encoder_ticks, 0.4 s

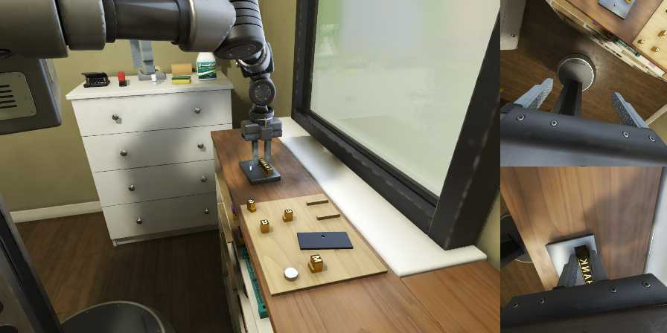R joints 88 2 -116 61 -65 11 74, 604 -85 33, 0 0 -100, 98 -20 0, 24. L joints 137 -5 -100 120 -52 32 -138, 315 -35 323, 0 0 -100, 0 -100 0, 110. Torso joints 800. Camera 172 -784 424, 44 78 -45, 87 -50 -2
3048,2066,723,2737,1304,2171,2885,24,3604,1991,907,3417,1462,2414,483,110,800

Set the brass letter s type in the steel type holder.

3088,2093,752,2798,1271,2171,2904,24,3604,1990,907,3417,1462,2415,483,110,800
